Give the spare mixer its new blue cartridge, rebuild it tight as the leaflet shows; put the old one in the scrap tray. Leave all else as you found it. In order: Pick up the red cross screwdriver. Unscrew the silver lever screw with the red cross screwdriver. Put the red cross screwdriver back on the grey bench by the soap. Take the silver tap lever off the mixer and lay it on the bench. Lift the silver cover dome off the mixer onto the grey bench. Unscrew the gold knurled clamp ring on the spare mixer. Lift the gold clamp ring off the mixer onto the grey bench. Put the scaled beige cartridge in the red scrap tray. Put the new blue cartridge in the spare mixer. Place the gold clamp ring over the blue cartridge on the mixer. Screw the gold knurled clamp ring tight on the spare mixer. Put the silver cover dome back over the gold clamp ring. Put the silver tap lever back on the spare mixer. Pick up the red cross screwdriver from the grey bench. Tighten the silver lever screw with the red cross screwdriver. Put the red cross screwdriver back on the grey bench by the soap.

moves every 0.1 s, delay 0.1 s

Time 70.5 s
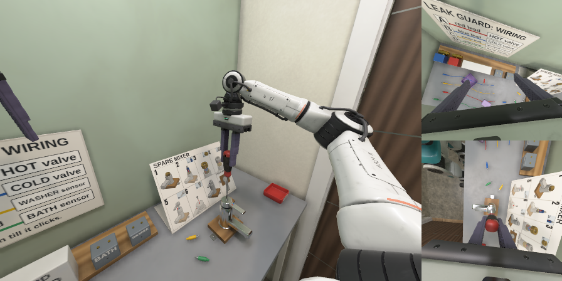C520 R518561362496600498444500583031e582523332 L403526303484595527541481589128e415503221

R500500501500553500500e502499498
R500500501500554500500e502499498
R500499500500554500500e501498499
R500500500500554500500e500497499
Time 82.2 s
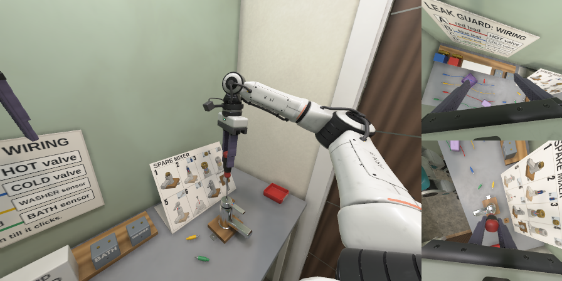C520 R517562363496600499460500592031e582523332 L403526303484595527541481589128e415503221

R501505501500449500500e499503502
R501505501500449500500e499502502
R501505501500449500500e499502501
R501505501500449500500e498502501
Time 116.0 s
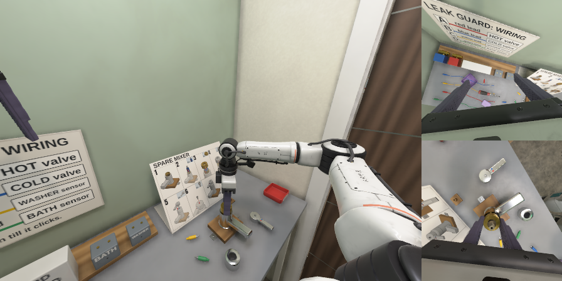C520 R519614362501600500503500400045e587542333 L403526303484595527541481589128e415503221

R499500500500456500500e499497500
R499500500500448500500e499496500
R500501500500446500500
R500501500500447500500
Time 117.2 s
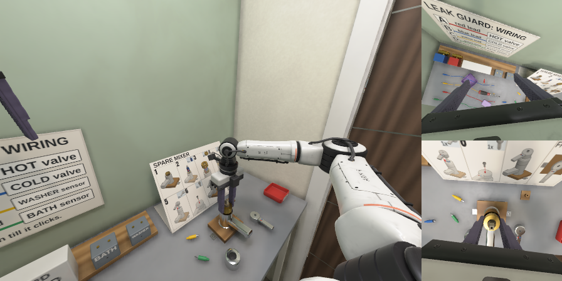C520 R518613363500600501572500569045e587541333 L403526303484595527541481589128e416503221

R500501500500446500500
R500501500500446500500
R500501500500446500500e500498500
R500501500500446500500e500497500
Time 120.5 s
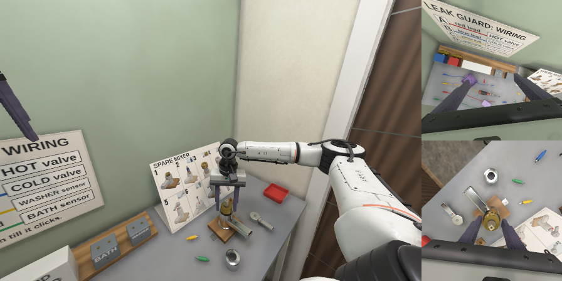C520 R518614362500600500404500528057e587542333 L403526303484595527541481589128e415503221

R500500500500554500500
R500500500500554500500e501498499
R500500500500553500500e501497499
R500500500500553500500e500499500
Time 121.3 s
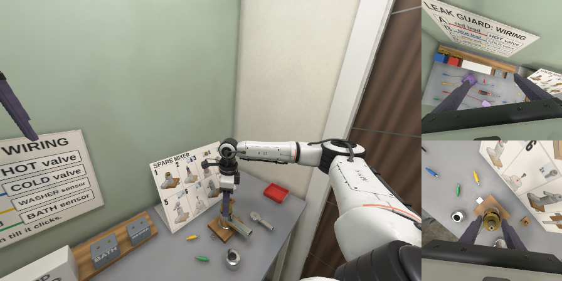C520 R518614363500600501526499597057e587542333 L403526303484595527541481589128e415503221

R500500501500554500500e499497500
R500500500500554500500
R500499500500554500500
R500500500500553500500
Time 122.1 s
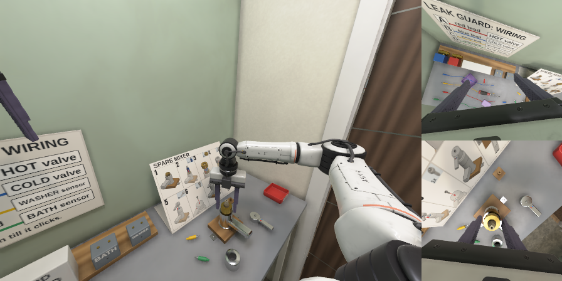C520 R518614363500600500594500466057e587542333 L403526303484595527541481589128e415503221

R499500500500553500500
R500500500500554499500
R500500500500552499500
R500500500500542500500
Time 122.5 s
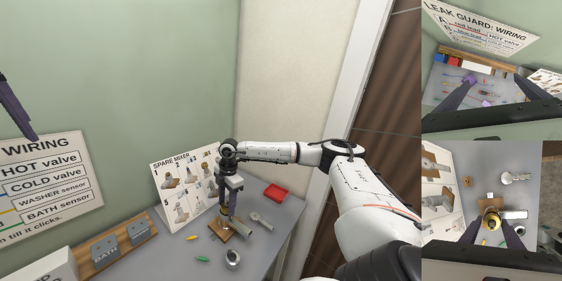C520 R519614363501600500539500408057e587542333 L403527303484595527541481589128e415503221

R500500500500530500500
R500500500500516500500
hold
hold
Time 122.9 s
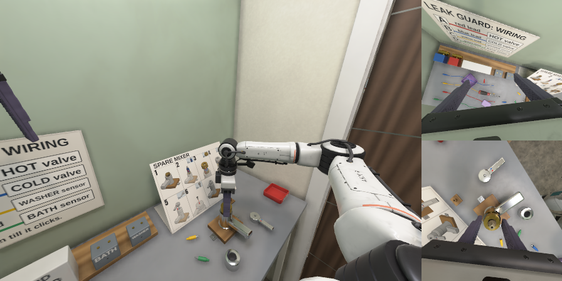C520 R519614363501600500492500400057e587542333 L403526303484595527541481589128e415503221

R500500500500500500477
hold
hold
hold
hold
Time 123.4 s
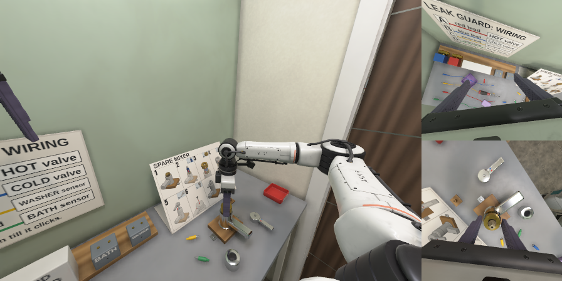C520 R519614362501600500491500400045e587542333 L403526303484595527541481589128e415503221

hold
R500500500500498500500
R500500500500488500500
R500500500500476500500
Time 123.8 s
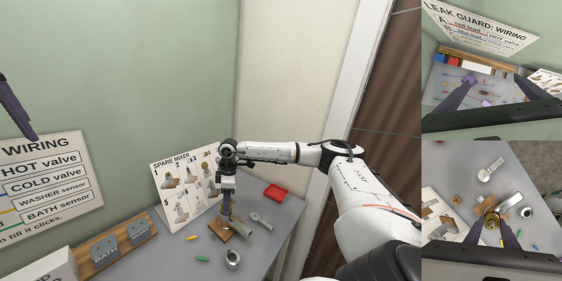C520 R519614362501600500493500400045e587542333 L403526303484595527541481589128e415503221

R500500500500463500500e500497499
R500500500500452500500e500496500
R500500500500447500500
R500500500500446500500
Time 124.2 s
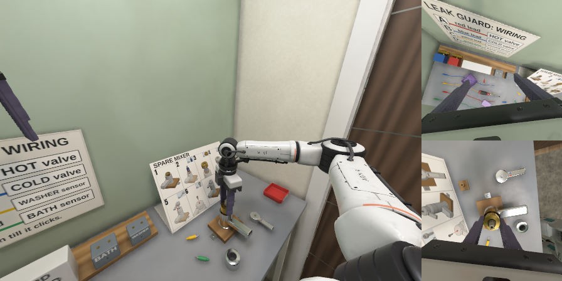C520 R519614363501600500545500411045e587541333 L403526302484595527541481589128e415503221

R500500500500446500500
R500500501500446500500
R500500501500447500500
R500500501500447500500
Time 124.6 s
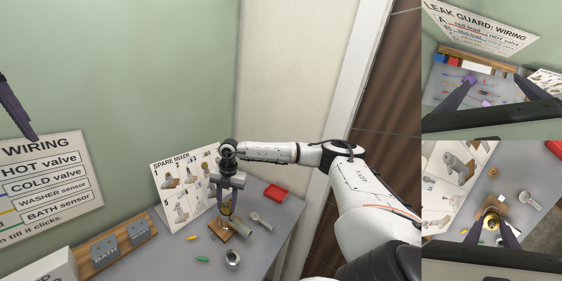C520 R518614363500600501596500473045e587542333 L403527303484595527541481589128e415503221

R499500501500446500500e499498500
R499500501500446500500e499496500
R499500501500446500500
R499500501500446500500
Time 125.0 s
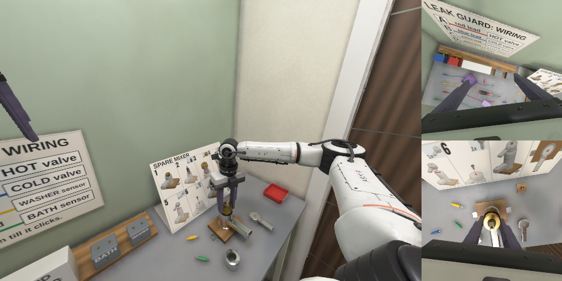C520 R518614363500600501579500561045e587541333 L403526303484595527541481589128e415503221

R499500501500447500500
R499500500500447500500
R499500500500446500500
R499500500500446500500
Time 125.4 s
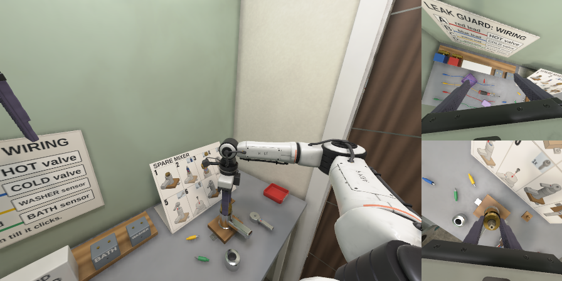C520 R518614363500600500519500598045e587542333 L403526303484595527541481589128e415503221

R499500500500446500500e499497500
R499500500500446500500
R499500500500446500500
R499500499500446500500
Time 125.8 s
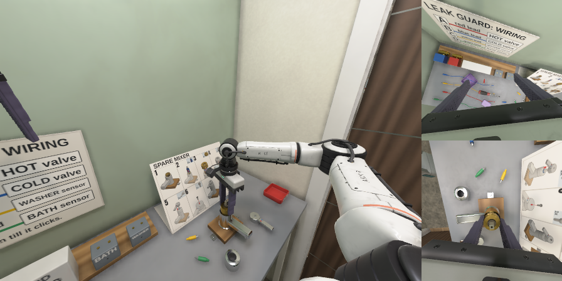C520 R518614362500600500441500580045e587542333 L403527303484595527541481589128e415503221

R499500499500446500500
R499500500500446500500
R500500499500447500500
R500500499500447500500e499497499
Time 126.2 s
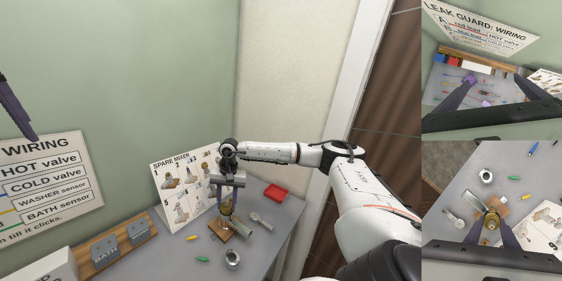C520 R518614362500600500401500510045e587542333 L403527303484595527541481589128e415503221

R500500499500446500500
R500500499500448500500
R500500499499458500500
R500500499499470500500
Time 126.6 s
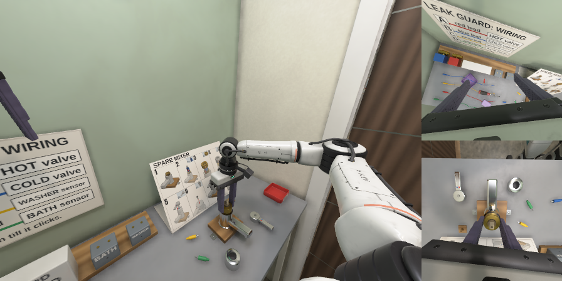C520 R519613362500600500429500429045e587541333 L403526302484595527541482589128e416503221

R500500499500484500500
R500500499500495500500
hold
hold
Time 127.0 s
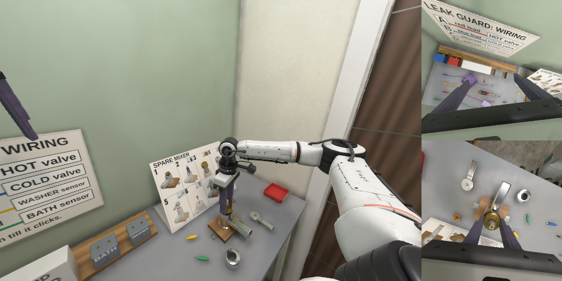C520 R519613362500600500446500416045e587541333 L403526303484595527541481589128e416503221

R500500499500500500514
R500500499500500500512
hold
hold
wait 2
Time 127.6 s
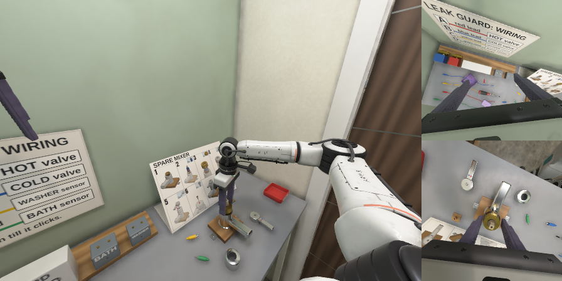C520 R519613362500600500446500416059e587541333 L403526303484595527541481589128e416503221

R500500501500507500500
R500500501500518500500
R500501500500531500500
R500501500500544500500
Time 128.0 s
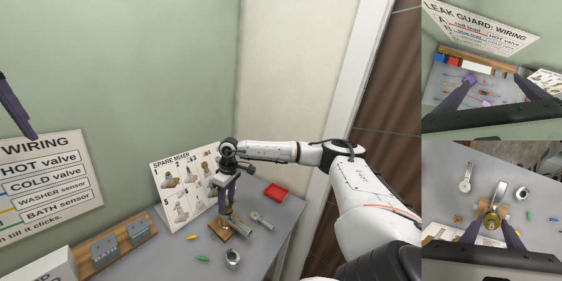C520 R518613362500600500436500424057e587542333 L403526303484595527541481589128e416503221

R500500501500551500500e500497500
R500499501500553500500
R500500500500553500500
R500501500500554500500
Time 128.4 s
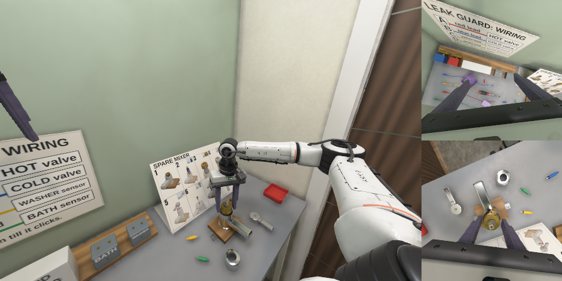C520 R518614362500600500400500497057e587542333 L403527303484595527541481589128e415503221

R500500500500554500500
R500500500500553500500
R500500500500553500500e500498499
R500500500500554501500e501497499
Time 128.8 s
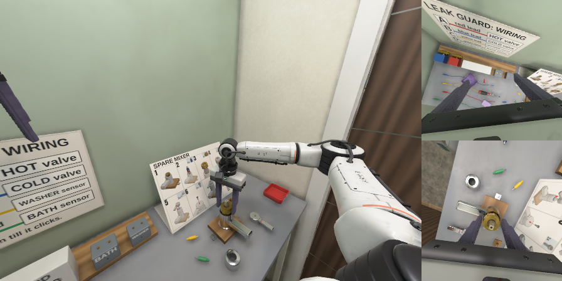C520 R518614362500600500430500571057e587542333 L403527303484595527541481589128e415503221

R500499500500554501500
R500500499500553500500
R500500500500553499500
R500500500500554500500
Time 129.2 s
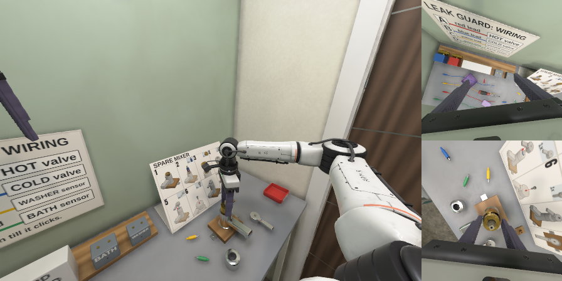C520 R518614362499600500495500600057e587541333 L403526303484595527541481589128e415503221

R500500500500554500500
R500500500500553500500e499497500
R500499500500553500500
R500499500500554500500
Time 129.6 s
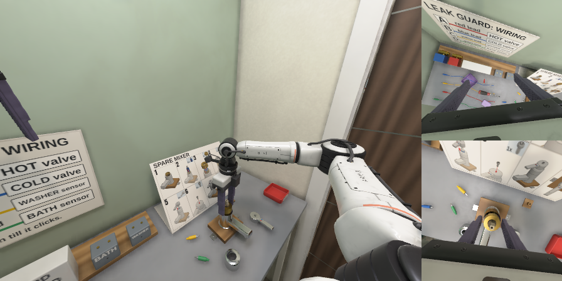C520 R518614363500600500577500564057e587541333 L403526303484595527541481589128e415503221

R501501500500554500500
R500501500500554500500
R500500500500553500500
R500500500500553499500e499497500
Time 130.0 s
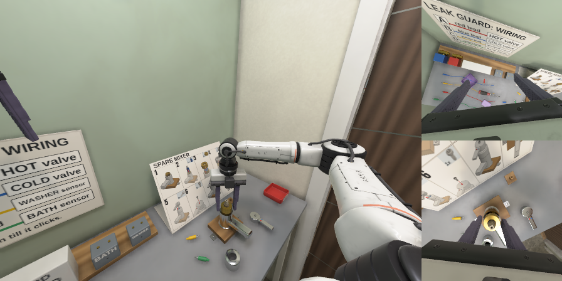C520 R518614363500600500600500496057e587542333 L403526303484595527541481589128e415503221

R500500500500554499500e499497500
R500499500500554500500e500499500
R500500500500553500500e501500500
R500500500500553500500e500499500
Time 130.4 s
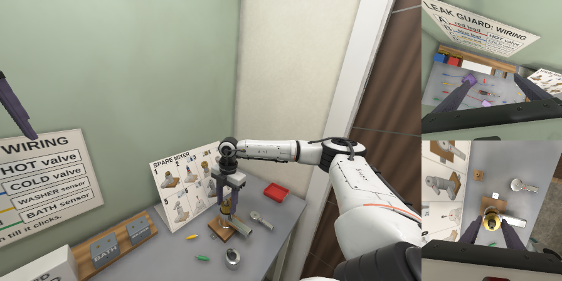C520 R519613363500600500557500418057e587541333 L403526303484595527541482589128e415503221

R500500500500548500500
R500500500500537500500
R500500500500523500500
R500500500500509500500
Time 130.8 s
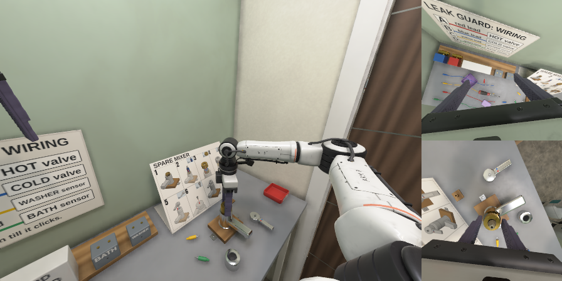C520 R519614362500600500496500400057e587541333 L403526303484595527541481589128e415503221

hold
hold
R500500500500500500477
hold
hold
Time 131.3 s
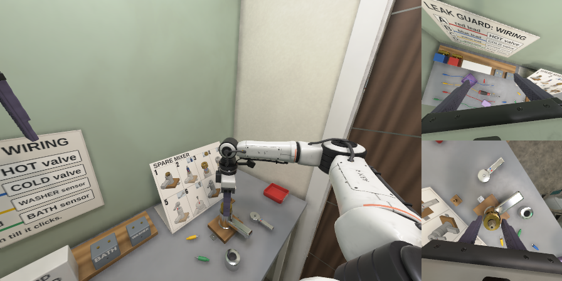C520 R519614362500600500491500400053e587541333 L403526303484595527541481589128e415503221

hold
hold
hold
R500500500500494500500
R500500500500483500500
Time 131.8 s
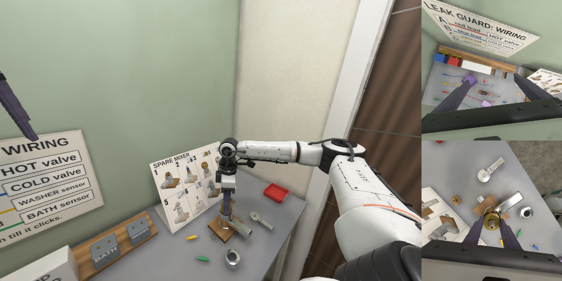C520 R519614362500600500492500400045e587541333 L403526303484595527541481589128e415503221

R500500500500469500500
R500500500500456500500
R500500500500449500500
R500500500500447500500e499497500
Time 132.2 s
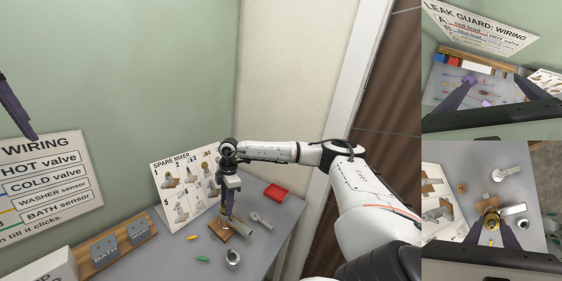C520 R519614363500600500536500407045e587542333 L403526303484595527541481589128e415503221

R500500501500446500500
R500500501500446500500
R500500501500446500500
R500500501500446500500
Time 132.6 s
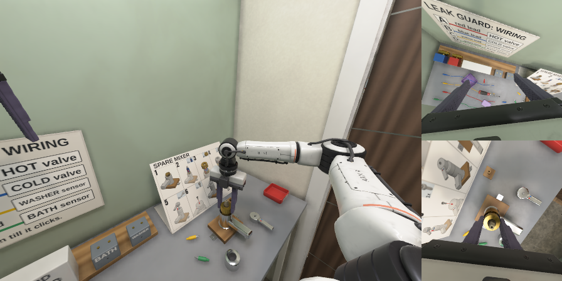C520 R518614363500600500593500463045e587541333 L403526303484595527541481589128e415503221

R500501501500447500500
R500501500500447500500
R499501500500446500500e500497499
R499500500500446500500
